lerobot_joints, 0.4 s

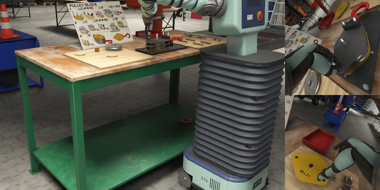R joints 58 52 -27 87 88 -79 63, 633 -212 993, 0 44 -90, 100 0 0, 57, tips 13 -8 104, 13 86 105, 5 37 62. L joints 64 97 -66 129 87 -44 34, 436 270 943, 1 0 -100, -82 57 -1, 18, tips 13 -23 104, 18 -54 105, 3 -54 105. Torso joints 230. Base. Camera -866 1477 1248, 70 -62 -35, -66 -75 1
{"right_j1.pos": 58.0, "right_j2.pos": 51.6, "right_j3.pos": -27.0, "right_j4.pos": 86.5, "right_j5.pos": 87.6, "right_j6.pos": -79.0, "right_j7.pos": 63.3, "right_grip.pos": 70, "right_thumb_x.pos": 12.8, "right_thumb_y.pos": -7.7, "right_thumb_z.pos": 104.1, "right_index_x.pos": 12.7, "right_index_y.pos": 86.4, "right_index_z.pos": 104.7, "right_middle_x.pos": 5.3, "right_middle_y.pos": 36.7, "right_middle_z.pos": 62.5, "left_j1.pos": 64.0, "left_j2.pos": 96.7, "left_j3.pos": -66.3, "left_j4.pos": 129.0, "left_j5.pos": 87.3, "left_j6.pos": -43.5, "left_j7.pos": 34.2, "left_grip.pos": 23, "left_thumb_x.pos": 13.3, "left_thumb_y.pos": -23.3, "left_thumb_z.pos": 104.4, "left_index_x.pos": 18.2, "left_index_y.pos": -54.2, "left_index_z.pos": 105.1, "left_middle_x.pos": 3.3, "left_middle_y.pos": -54.1, "left_middle_z.pos": 104.7, "t1.pos": 230.1, "forward.pos": 0.0, "left.pos": 0.0, "turn_left.pos": 0.0}

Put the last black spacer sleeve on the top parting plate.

{"right_j1.pos": 58.0, "right_j2.pos": 51.6, "right_j3.pos": -27.0, "right_j4.pos": 86.4, "right_j5.pos": 87.6, "right_j6.pos": -79.0, "right_j7.pos": 63.2, "right_grip.pos": 70, "right_thumb_x.pos": 13.1, "right_thumb_y.pos": -7.4, "right_thumb_z.pos": 104.4, "right_index_x.pos": 12.8, "right_index_y.pos": 86.0, "right_index_z.pos": 105.2, "right_middle_x.pos": 5.3, "right_middle_y.pos": 36.7, "right_middle_z.pos": 62.1, "left_j1.pos": 67.8, "left_j2.pos": 100.3, "left_j3.pos": -64.0, "left_j4.pos": 122.7, "left_j5.pos": 100.5, "left_j6.pos": -47.7, "left_j7.pos": 28.5, "left_grip.pos": 50, "left_thumb_x.pos": 13.2, "left_thumb_y.pos": -12.0, "left_thumb_z.pos": 104.4, "left_index_x.pos": 18.3, "left_index_y.pos": -66.6, "left_index_z.pos": 105.0, "left_middle_x.pos": 3.3, "left_middle_y.pos": -67.0, "left_middle_z.pos": 104.6, "t1.pos": 230.2, "forward.pos": -0.1, "left.pos": 0.2, "turn_left.pos": 0.0}
